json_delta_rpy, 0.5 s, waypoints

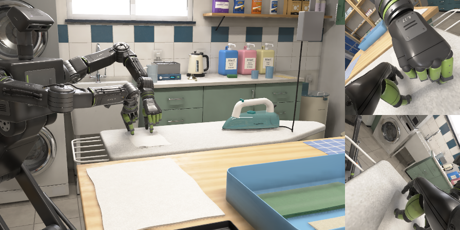R 396 222 14, 14 15 -98, -75 66 0, 30, tips 15 16 124, 15 77 125, 6 43 74, -10 40 66, -21 39 59. L 458 287 15, 1 -2 -100, -75 66 -2, 32, tips 15 -13 125, 15 -77 125, 6 -43 74, -10 -40 66, -21 -39 59. Camera 1248 -1046 462, -44 87 -24, 89 45 1

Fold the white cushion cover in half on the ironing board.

{"right": {"position": {"x": 6.2, "y": -5.4, "z": -2.5}, "rotation": {"roll": 0.1, "pitch": 0.2, "yaw": 0.0}, "grip": 0.00, "thumb": {"thumb_x": 1.6, "thumb_y": 25.0, "thumb_z": -3.7}, "index": {"index_x": 2.6, "index_y": -23.7, "index_z": -3.4}, "middle": {"middle_x": 0.1, "middle_y": 0.0, "middle_z": -5.4}, "ring": {"ring_x": 0.0, "ring_y": 0.0, "ring_z": -4.3}, "little": {"little_x": 1.4, "little_y": 0.0, "little_z": -4.5}}, "left": {"position": {"x": 6.5, "y": -5.3, "z": -3.3}, "rotation": {"roll": -0.2, "pitch": -0.2, "yaw": 0.0}, "grip": 0.00, "thumb": {"thumb_x": 0.0, "thumb_y": -10.5, "thumb_z": -0.7}, "index": {"index_x": 0.6, "index_y": 7.2, "index_z": -0.1}, "middle": {"middle_x": 0.0, "middle_y": 0.0, "middle_z": 0.9}, "ring": {"ring_x": 0.0, "ring_y": 0.0, "ring_z": -1.7}, "little": {"little_x": 0.3, "little_y": -0.7, "little_z": -0.6}}}
